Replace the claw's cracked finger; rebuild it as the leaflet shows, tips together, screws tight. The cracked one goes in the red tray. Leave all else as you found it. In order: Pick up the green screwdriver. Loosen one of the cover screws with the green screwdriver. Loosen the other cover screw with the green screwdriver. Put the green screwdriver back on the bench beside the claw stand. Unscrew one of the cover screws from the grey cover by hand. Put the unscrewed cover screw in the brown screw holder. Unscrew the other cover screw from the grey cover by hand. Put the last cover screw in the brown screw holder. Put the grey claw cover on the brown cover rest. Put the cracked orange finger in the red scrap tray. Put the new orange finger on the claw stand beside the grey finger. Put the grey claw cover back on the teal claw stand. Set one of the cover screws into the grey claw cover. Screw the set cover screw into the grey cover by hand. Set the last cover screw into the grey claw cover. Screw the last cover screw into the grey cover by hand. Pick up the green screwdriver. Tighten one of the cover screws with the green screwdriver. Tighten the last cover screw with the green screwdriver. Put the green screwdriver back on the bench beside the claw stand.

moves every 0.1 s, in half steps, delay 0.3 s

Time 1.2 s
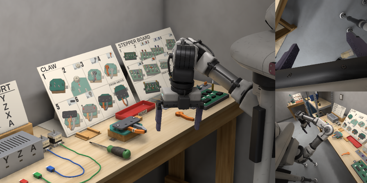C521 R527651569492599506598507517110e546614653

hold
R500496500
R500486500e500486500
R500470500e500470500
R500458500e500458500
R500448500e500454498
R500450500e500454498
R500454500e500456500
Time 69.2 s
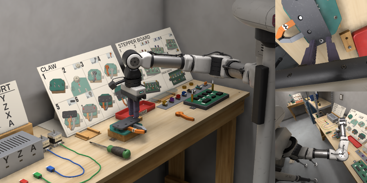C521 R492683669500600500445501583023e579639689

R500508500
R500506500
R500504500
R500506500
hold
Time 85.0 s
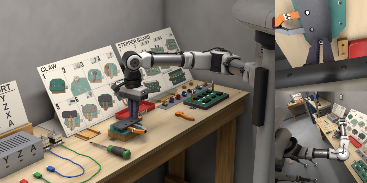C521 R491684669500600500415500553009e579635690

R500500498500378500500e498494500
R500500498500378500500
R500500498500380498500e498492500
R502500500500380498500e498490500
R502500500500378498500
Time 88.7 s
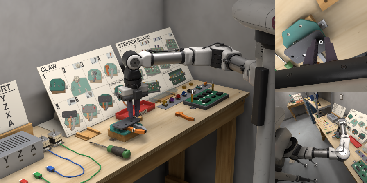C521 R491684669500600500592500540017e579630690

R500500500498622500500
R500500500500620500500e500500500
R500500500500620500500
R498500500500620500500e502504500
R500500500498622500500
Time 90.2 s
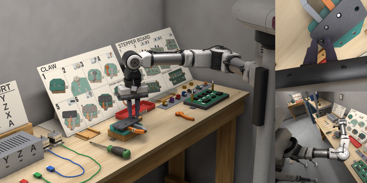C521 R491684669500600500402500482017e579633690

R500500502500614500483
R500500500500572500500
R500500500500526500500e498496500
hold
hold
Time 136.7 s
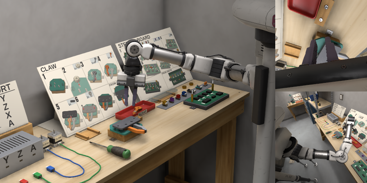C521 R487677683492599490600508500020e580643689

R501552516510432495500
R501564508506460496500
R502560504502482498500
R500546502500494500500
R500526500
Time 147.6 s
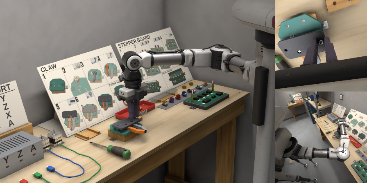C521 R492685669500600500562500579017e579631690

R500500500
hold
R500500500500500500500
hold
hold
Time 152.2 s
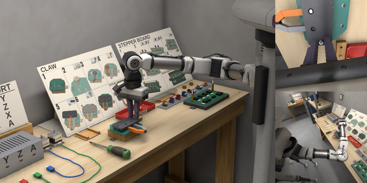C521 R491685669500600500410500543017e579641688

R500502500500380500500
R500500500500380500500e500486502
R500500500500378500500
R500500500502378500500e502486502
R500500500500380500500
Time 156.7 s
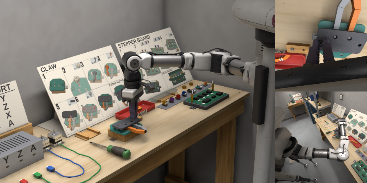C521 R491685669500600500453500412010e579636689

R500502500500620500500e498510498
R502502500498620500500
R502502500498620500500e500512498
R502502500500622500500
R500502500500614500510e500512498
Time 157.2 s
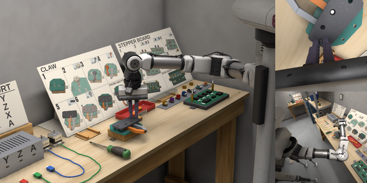C521 R491685669500600500400500504010e579639689

R500502500500570500507
R500502500500526500500
hold
R500500500
hold
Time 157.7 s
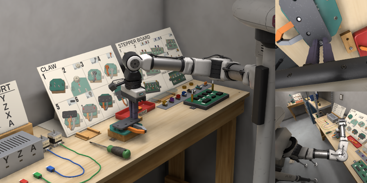C521 R491685669500600500445500583010e578642688

hold
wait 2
R500500500500450500500
R500500500500400500500
R500500500500380500500e502482504
R500500500500380500500
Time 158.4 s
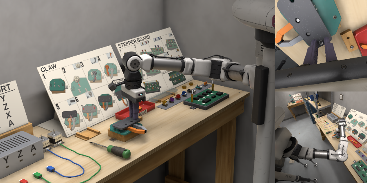C521 R491685669500600500449500586017e579642688

R500500500500380500500e498484502
R500500500500378500500
R500500500502378500500e500486502
R500502500500380500500
R500500500500380500500e500486502
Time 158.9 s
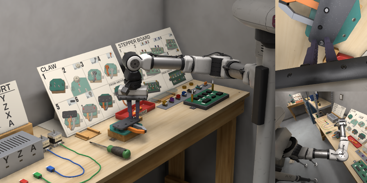C521 R492685669500600500401500511017e579639689

R500500500500380500500
R500500500500378500500e500484502
R500502500500378500500
R500500500500380500500
R500500500500380500500e498492500
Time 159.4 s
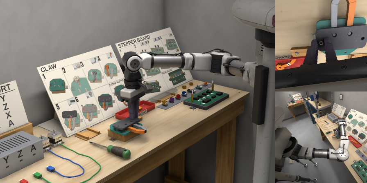C521 R491685669500600500457500410017e579636689

R500500500500378500500
R500500500500378500500e504488502
R500502500500380500500
R500500500500380500500e498492500
R500500500500380500500
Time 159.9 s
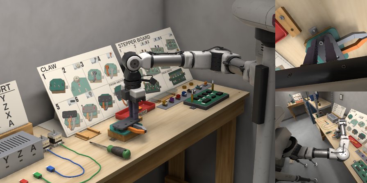C521 R492685669500600500563500422017e579634690

R500500500500378502500e504490502
R500500500500378502500
R500500500500380500500
R500500500500380500500e498494500
R500500500500380500500
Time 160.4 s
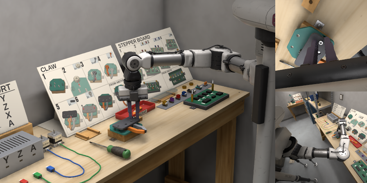C521 R492685669500600500599500511017e579631690

R500500500500380500500e498492500
R500500500500386500483
R500500500500428502500
R500500500500474502500
hold
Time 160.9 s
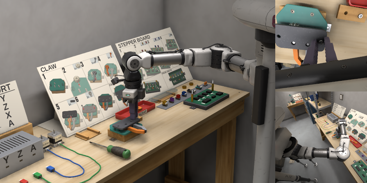C521 R492685669501600500522500598017e579630690

hold
hold
R500500500500550500500e500498500
R500500500500600500500
R500500500500620500500e500500500
R500500500500620500500
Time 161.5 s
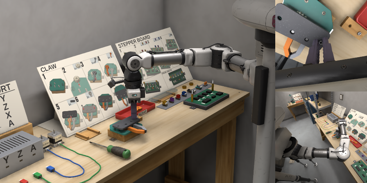C521 R492685669500600500490500600010e580630690

R500500500500620500500e500502500
R500500500500622500500
R500500500500622500500e502504500
R500502500500622500500
R500502502500620500500e502504500
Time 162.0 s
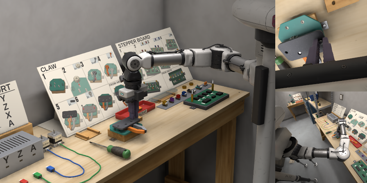C521 R491685669500600500580500560010e579631690

R500502502500620500500
R502502502500622500500
R502502500500622500500e502506500
R502502500500620500500
R502502500500620500500
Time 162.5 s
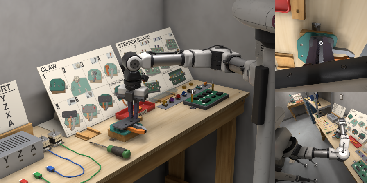C521 R491685669500600500589500454010e579632690

R502502500498622500500e502508500
R502502500498622500500
R502502500500620500500
R502502500500620498500e498510498
R502502500498622500500
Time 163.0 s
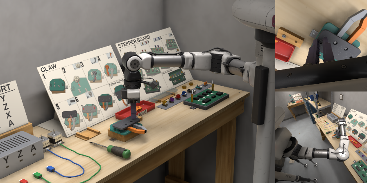C521 R491685669500600500508500400010e579635690

R502502500500622500500e498510498
R502502500500620500500
R502502500500620500500e500512498
R502502500500622500500
R502502500498622500500e500514498
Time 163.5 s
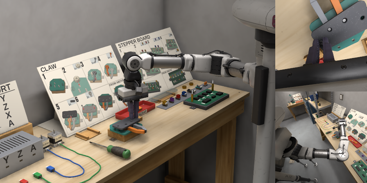C521 R491685669500600500408500460010e579638689

R500502500498620500500
R500502500500612500510e496516496
R500502500500572500507
hold
R500502500500504500500
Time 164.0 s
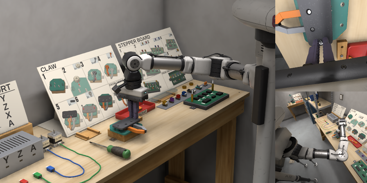C521 R491685669500600500424500565010e579641688

hold
hold
hold
hold
R500484500500498500500
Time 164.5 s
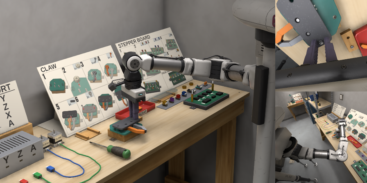C521 R491685669500600500449500586017e578643688

R500468502500490500500
R501472508500460500500e498476504
R501486514500424500500e506476506
R501496518500402500500e506484504
R501498518500394500503e508486505
R503500518500390500500e508488505
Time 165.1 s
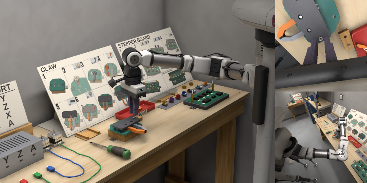C521 R492681670500600500438500579017e578640688

R503500520500388500500e508488505
R501500522500388500500e508486505
R501500520500390500500e504492502
R503500520500390500500e506494502
R503500520500390500500e504490502
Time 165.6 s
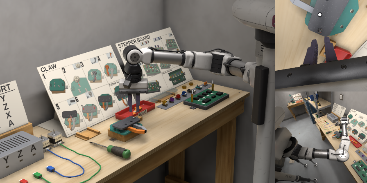C521 R492680675500600500400500493017e580636690

R503500520500388500500e504490502
R501500520500388500500e504490502
R501500520500390500500e506492502
R503500520500390500500e504492502
R503500520500388500500e506490502
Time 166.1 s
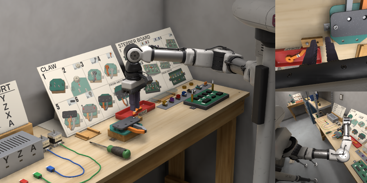C521 R493680680500600500454500411020e581633690

R503500520502388500500e506490502
R501500520502390502500e504492502
R501500520500390500500e504496500
R503500520500388500500e502494502
R503500520500388500500e504490502
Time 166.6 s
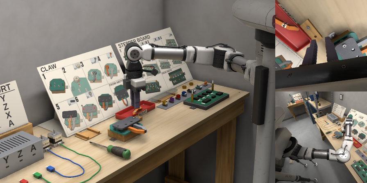C521 R493680686500600500553500415020e583631691

R503502520500390500500e504496500
R501498520500390500500e502494500
R501508518500390500500e502502500
R501518518500396500500e506508500
R501534514500420502500e506514500
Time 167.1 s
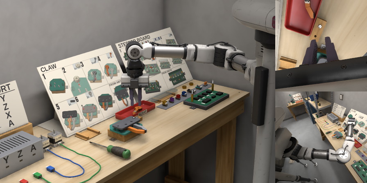C521 R494680691500600500600500502020e583629691

R501556508500448500500e502522500
R500558506500474500500
R500544504502490500500
R500522500
hold
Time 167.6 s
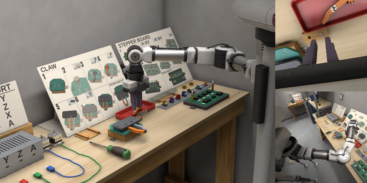C521 R494686695500600500570500571020e584632691

hold
hold
R502506498498500500500
R502510498
R502512498
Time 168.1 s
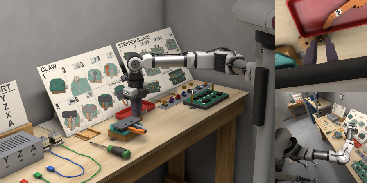C521 R494694696500600501565499576020e584635691

R500510498500502502500
hold
R500500502500500500500
hold
R500500500500500500480
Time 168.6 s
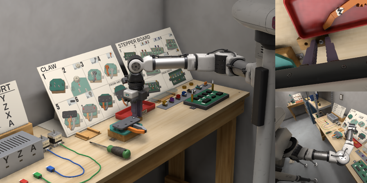C521 R494696695500600500565500576020e585637691

hold
hold
hold
hold
hold
hold
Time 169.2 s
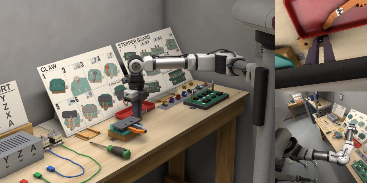C521 R494696695500600500565501576010e585637691

hold
R500490500
R500476500
R500462500
R500452500
R498436494500496500500
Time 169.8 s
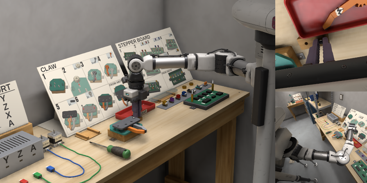C521 R494695695500600500565501576009e585636691

R493426481500490500500e490460499
R481442451500474500500e476466494
R467466420500458500500e463478489
R459488401500450500500e453490483
R457496395500446500500e443496478
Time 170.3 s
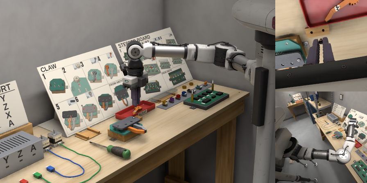C521 R494681694499600500563501578009e584629692

R457500395500444500500e441502476
R457500395500446500500e442502472
R462506407498452500500e448502472
R469512426498462500500
R481520457500478502500
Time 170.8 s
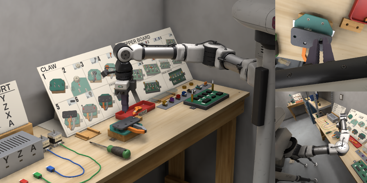C521 R482676666500600500516500599009e571626687

R491526481500490502500
R498518496
hold
hold
hold
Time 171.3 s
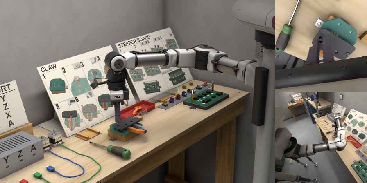C521 R476681652500600499492501600009e562629682

R502502500500496500500
R502504500502488498500
R502506500502484498500
R502506500500484500500
R502508500500488500500
R500510500
R500512500
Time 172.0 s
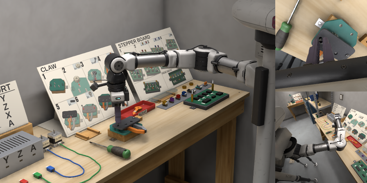C521 R477682652500600500485500599009e562629681

R500510500
R502504500
hold
hold
R502502500500550500500e498496500
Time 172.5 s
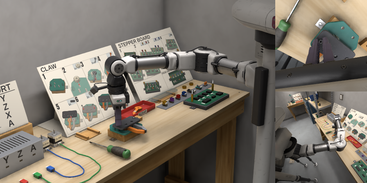C521 R477684652500600500480500598010e562631681

R502502500500600500500
R502502500500620500500e500504500
R500502500500622498500
R500502500500622498500e498504498
R502502502500622500500
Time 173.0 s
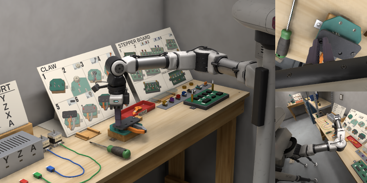C521 R477684652500600500515500599009e562631682

R502502502500622500500e504502502
R502502502500622498500
R502502502500622498500e496504498
R502502504500622498500
R502502504500622498500e502504500
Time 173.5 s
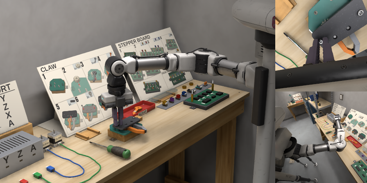C521 R477684651499600500596501530009e562632681

R504502504500622498500
R504502504500622498500e502508500
R504502504500622498500
R504502502500622498500e502506500
R506502502500622498500
